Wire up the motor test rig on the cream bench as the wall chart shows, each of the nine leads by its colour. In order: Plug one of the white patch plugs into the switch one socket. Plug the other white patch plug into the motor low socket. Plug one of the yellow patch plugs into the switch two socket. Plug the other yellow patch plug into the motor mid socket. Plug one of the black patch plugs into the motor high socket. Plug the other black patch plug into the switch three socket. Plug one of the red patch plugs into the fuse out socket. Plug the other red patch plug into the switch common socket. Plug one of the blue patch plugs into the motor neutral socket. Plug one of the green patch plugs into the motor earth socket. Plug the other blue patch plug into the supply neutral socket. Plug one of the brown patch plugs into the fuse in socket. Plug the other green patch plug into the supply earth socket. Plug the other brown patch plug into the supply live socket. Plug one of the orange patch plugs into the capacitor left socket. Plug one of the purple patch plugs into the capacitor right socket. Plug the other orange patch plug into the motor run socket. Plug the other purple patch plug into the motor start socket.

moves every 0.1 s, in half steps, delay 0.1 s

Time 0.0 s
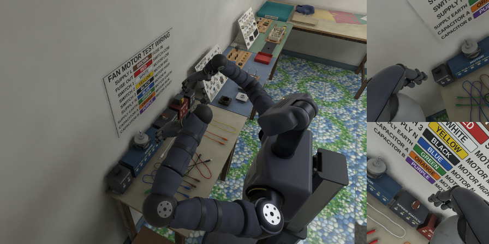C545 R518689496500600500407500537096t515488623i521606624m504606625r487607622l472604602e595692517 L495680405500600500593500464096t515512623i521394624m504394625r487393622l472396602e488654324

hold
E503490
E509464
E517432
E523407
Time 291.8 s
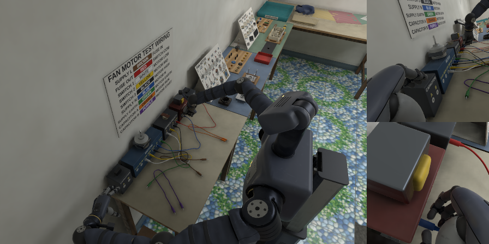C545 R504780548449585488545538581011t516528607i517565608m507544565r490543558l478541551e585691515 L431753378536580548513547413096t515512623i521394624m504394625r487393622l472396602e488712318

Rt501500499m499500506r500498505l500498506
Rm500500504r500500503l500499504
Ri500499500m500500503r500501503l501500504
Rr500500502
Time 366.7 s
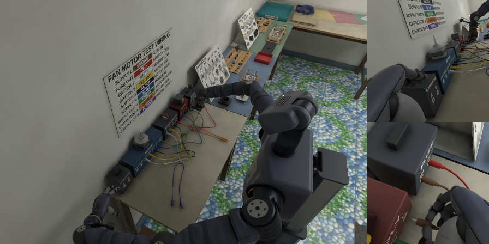C545 R519781563449585485544541580000t518534606i519556608m506544567r490542560l478540554e597696516 L431753379536580548514547413096t515512623i521394624m504394625r487393622l472396602e488712319

R496502501
hold
hold
R499498501
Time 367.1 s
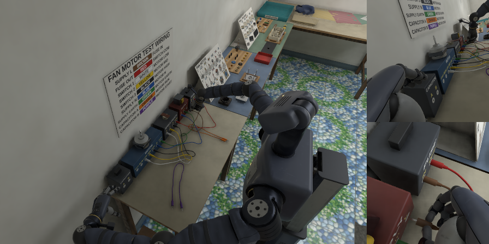C545 R518782564449585485544541580000t518534606i519556608m506544567r490542560l478540554e596697516 L431753379536580548514547413096t515512623i521394624m504394625r487393622l472396602e488712319

R497500503
R496500501
R497500500
R496498501
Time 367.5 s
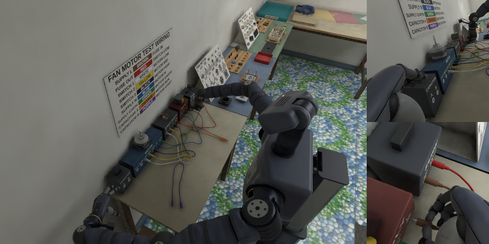C545 R517782564449585485544541580000t518534606i519556608m506544567r490542560l478540554e595697516 L431753379536580548514547413096t515512623i521394624m504394625r487393622l472396602e488712319

hold
R496500501
R496500501
R496498501
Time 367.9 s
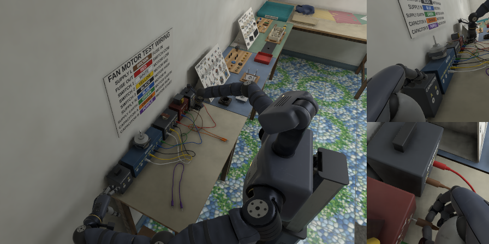C545 R517781564449585485544541580000t517534606i519556608m506544567r490542560l478540554e594697516 L431753379536580548514547413096t515512623i521394624m504394625r487393622l472396602e488712319

Rm500500501l500500501
R497498500t501503499
Rt501504499i501495498m500500499r500500499l500501500
Rt501505498i501494497l500501499
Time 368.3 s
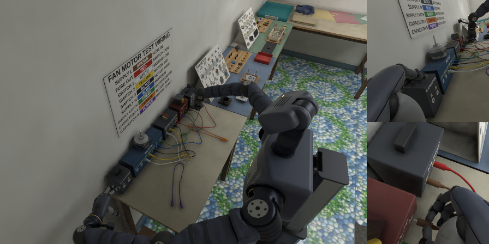C545 R516781565449585485544541580000t517534606i519556608m506544568r490542560l478540554e594697516 L431753379536580548514547413096t515512623i521394624m504394625r487393622l472396602e488712319

Rm500500497r500501498l501501498
Rt501506497i501493496m500501498r500501498l500501498
R497500500t502512494i502488493l500500499
R496500501t503519488i504482487
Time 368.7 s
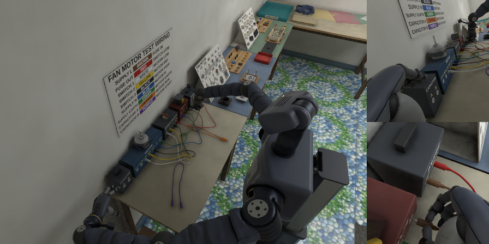C545 R516781565449585485544541580000t517534606i519555608m506544565r490543558l478541552e594697516 L431753379536580548514547413096t515512623i521394624m504394625r487393622l472396602e488712319

Rt503521487i504480485
R496498501t503522487m500500499r500500499l500500499
hold
R497500503l500501499
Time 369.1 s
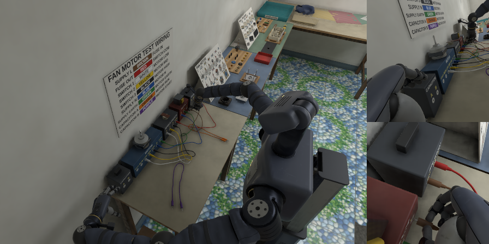C545 R516781565449585485544541580000t517535606i519556609m506545564r490543557l478541552e594697516 L431753379536580548514547413096t515512623i521394624m504394625r487393622l472396602e488712319

R496500504m500500499
R494500503
R493498504
R489500505
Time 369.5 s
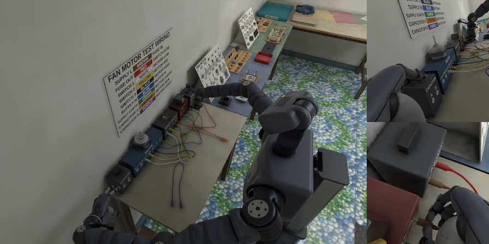C545 R516781565449585485544541580000t517536606i519556609m506545563r490543556l478542551e593698516 L431753379536580548514547413096t515512623i521394624m504394625r487393622l472396602e488712319

R487500507
R486498505
R486500505
R484500507500500500500
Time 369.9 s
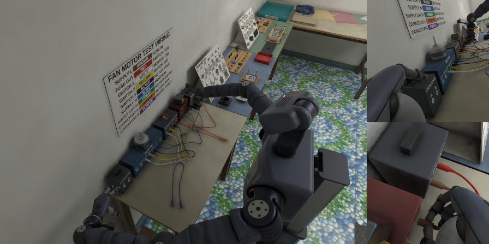C545 R515781565450585485545541580000t516536606i519556609m506545563r490543556l478542551e592698515 L431753379536580548513547413096t515512623i521394624m504394625r487393622l472396602e488712319

R484500507
R484500507
R484500507
R483500508
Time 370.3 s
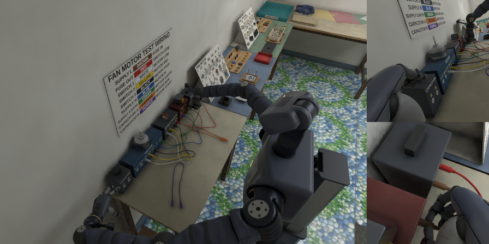C545 R514781566450585485545540580000t515536606i519556609m506545563r490543556l478542551e590698515 L431753378536580548513547413096t515512623i521394624m504394625r487393622l472396602e488712319

R481500510
R477502511
hold
hold
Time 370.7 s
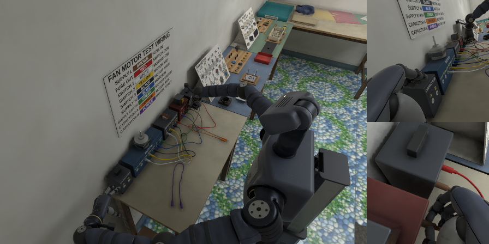C545 R513781566450585485545540580000t513536605i519556609m506545563r490543556l478542551e588699514 L431753378536580548513547413096t515512623i521394624m504394625r487393622l472396602e488712319

R487502507
R490502504
R493502501
R496502501
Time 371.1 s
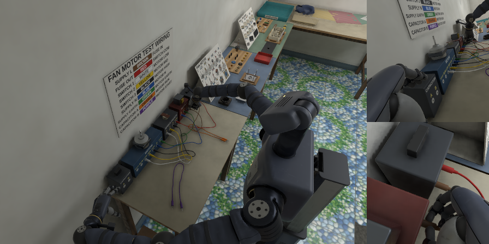C545 R513781566450585485545540580000t513536606i519556609m506545563r490543556l478542551e589699515 L431753378536580548514547413096t515512623i521394624m504394625r487393622l472396602e488712319

R499502499
R500500497
R502500496
R504500496
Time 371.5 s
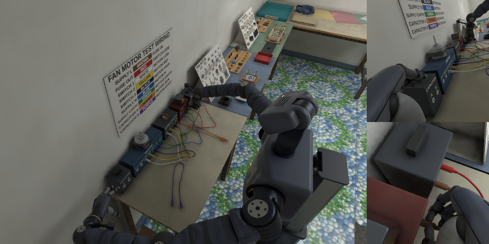C545 R513781566449585485545541580000t514536606i519556609m506545563r490543556l478542551e590698515 L431753379536580548514547413096t515512623i521394624m504394625r487393622l472396602e488712319

Rt505519489i504480486r499501499
R506500497t505519488i505480485 L500500500
Rt505520487i505479484
Ri505479484
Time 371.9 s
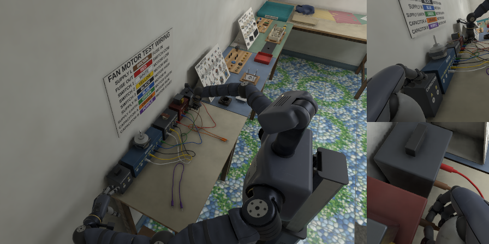C545 R513781566449585485544541580000t515536606i518556609m506545563r490543556l478542551e591698515 L430753379536580548514547413096t515512623i521394624m504394625r487393622l472396602e488712319

L501498499
R503500497 L503498497
hold
hold
R501498499
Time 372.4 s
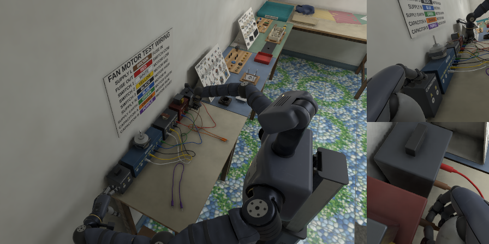C545 R513781566449585485545541580000t515536606i518556609m506545563r489543556l478542551e591698515 L431753379536580548514547413096t515512623i521394624m504394625r487393622l472396602e488712318

hold
hold
hold
R501498499
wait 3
Rt503519488
Rt501510495i502489494
Rt500499500i500499500
Rt500498500i500501500
Rt501497501i500503500
Rt501496500i500504499
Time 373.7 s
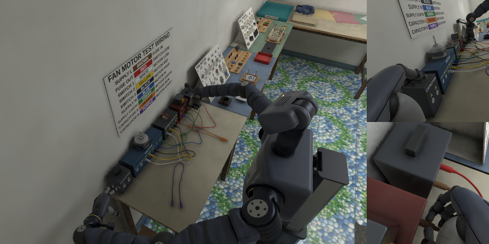C545 R513781566450585485545541580001t515534606i518557610m506545563r489543556l478542551e591698515 L431753379536580548514547413096t515512623i521394624m504394625r487393622l472396602e488712318

Rt501493501i499509499m500499503r500498502l501499502
R500500500t501496500i499508499m500499507r500499503l500499503
Rt501499500i499504499m500499508r500498507l501498505
Rt502501499m500500506r500500505l500499503
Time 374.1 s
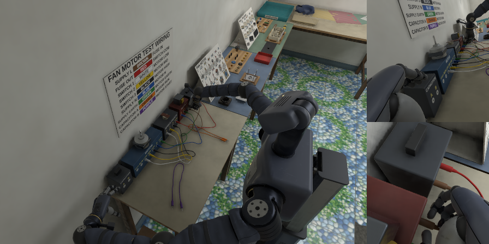C545 R513781566450585485545541580011t516528607i518565608m506544566r490542558l478541553e591698515 L431753379536580548514547413096t515512623i521394624m504394625r487393622l472396602e488712318

Ri500499500m500500505r500500502l501498504
Ri500499500r500500502
Rl501499503
Rr500500502
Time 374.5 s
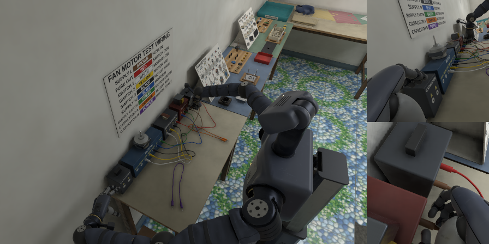C545 R513781566450585485545541580010t517529606i517565608m506543574r490541563l479539558e591698515 L431753379536580548514547413096t515512623i521394624m504394625r487393622l472396602e488712318

Rr500500502
hold
Rr500499501
hold
R508492500503500503500r500499501
R523478503505500509500
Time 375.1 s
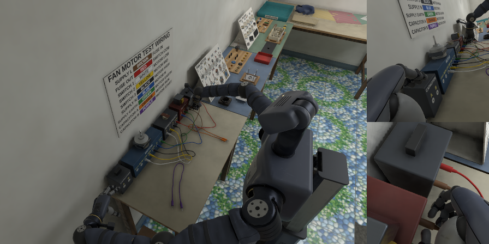C545 R513781566449585485544541580010t518529606i517565608m506543574r490541565l479539559e591698515 L431753379536580548514547413096t515512623i521394624m504394625r487393622l472396602e488712318

R542464498505504509500
R557458487503506503500
R554466476503512497500
R542484466506522492500 L499500499
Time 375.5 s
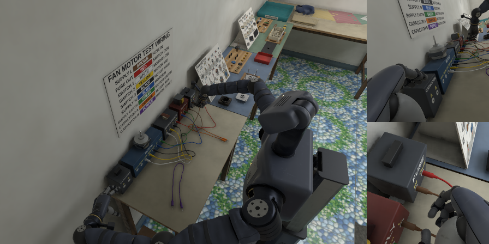C545 R523773565446584490546539580010t518529606i517565608m506543574r490540566l479539559e603693517 L431753379536580548514547413096t515512623i521394624m504394625r487393622l472396602e488712318

R528496462507528487500
R518498466506530486500
R515498469506530486500
R513498468505528487500
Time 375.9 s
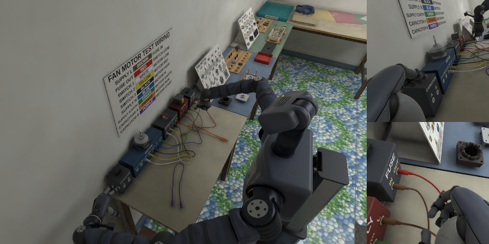C545 R529772558453588506565530570010t518529606i517565608m506543574r490540566l479539559e608691517 L431753379536580548514547413096t515512623i521394624m504394625r487393622l472396602e488712319

R512498466505528487500
R511500468503530486500
R512500469502530484500
R511500468500530486500
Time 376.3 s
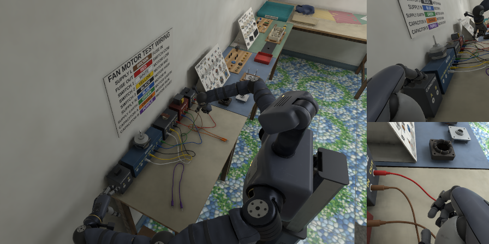C545 R533771551464592518581521554010t518529606i517565608m506543574r490540566l479539559e603692517 L431753379536580548514547413096t515512623i521394624m504394625r487393622l472396602e488712319

R512500466500530486500
R519500465499530487500
R521502464499530487500
R521506464496530487500
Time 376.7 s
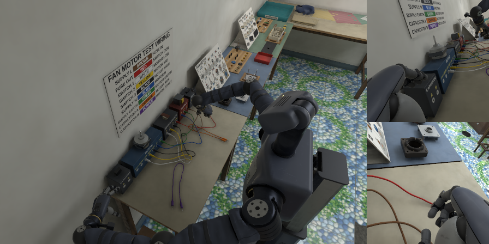C545 R537771544479595525593512534010t518529606i517565608m506543574r490540566l479539559e597694517 L431753379536580548514547413096t515512623i521394624m504394625r487393622l472396602e488712319

R521508464493530487500
R522510462493530487500
R521514464495530489500
R521516464493530490500e482508495
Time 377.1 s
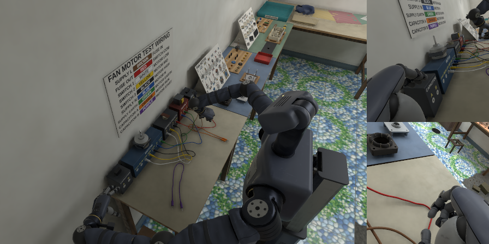C545 R542773536493597524599504512010t518529606i517565608m506543574r490540566l479539559e592696516 L431753379536580548514547413096t515512623i521394624m504394625r487393622l472396602e488712319

R519518462493530490500
R522518465490530490500
R522520462489530491500
R521520464490530493500
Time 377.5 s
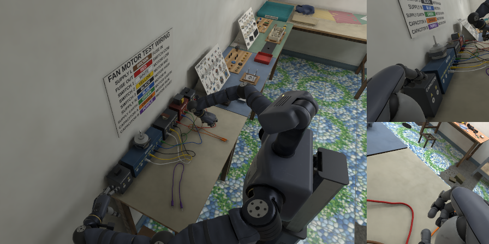C545 R547777527506598518599496488010t518529606i517565608m506543574r490540566l479539559e589699515 L431753379536580548514547413096t515512623i521394624m504394625r487393622l472396602e488711319

R521522464490530493500
R522524462489530494500
R519524465490528496500
R515522472492524497500
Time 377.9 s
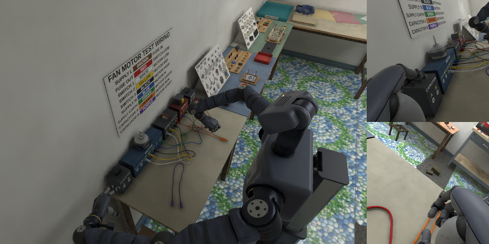C545 R552783519514599509594490467010t518529606i517565608m506543574r490540566l479539559e589702514 L431753379536580548514547413096t515512623i521394624m504394625r487393622l472396602e488711319

R512516478492518497500
R509510483493512498500
R506506489497506500500
R502502496
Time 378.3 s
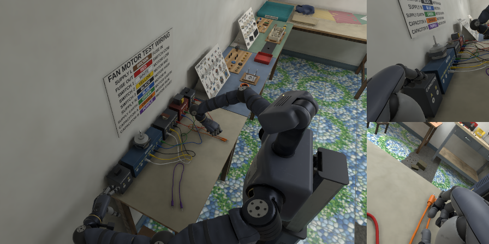C545 R555786514516599502589486456010t518529606i517565608m506543574r490540566l479539559e590705513 L431753379536580548514547413096t515512623i521394624m504394625r487393622l472396602e488711319

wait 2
R500500500i500499500
R499506499t500504501i501495500
R497512497
R496514498t500504500i501495500
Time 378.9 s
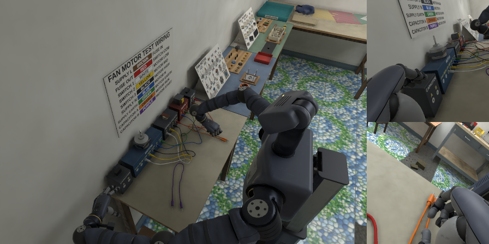C545 R555786514516599502589486456008t518530606i518564608m506543574r490540566l479539559e590705513 L431753379536580548514547413096t515512623i521394624m504394625r487393622l472396602e488711319

R496514498i500496500
R497514497499502501500t500502500
R499514499t500502500
R499508499500500500500t500499499i500498499
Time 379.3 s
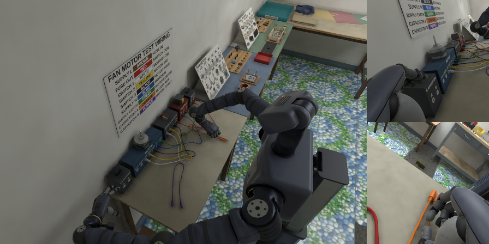C545 R554790513516599502589486456001t518534606i518558608m507543574r490540566l479539559e588707512 L431753379536580548514547413096t515512623i521394624m504394625r487393622l472396602e488711319

Rt500502498i501496498m500500499r500500498l500501499
Rt500499500i500499500m499500500r501500500l500501500
Rt500502499i500498499m500500499r500500499l500500499
Rt500501501i500502501m500500501r500500501l500500501
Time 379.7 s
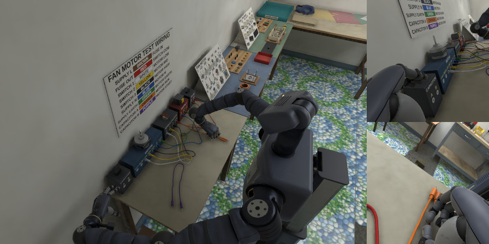C545 R553791513516599502589486456000t518535606i519556607m506543573r490540565l479539559e587707512 L431753379536580548514547413096t515512623i521394624m504394625r487393622l472396602e488711319

R501502501t500501501
R500504500
R500506500
R500506500
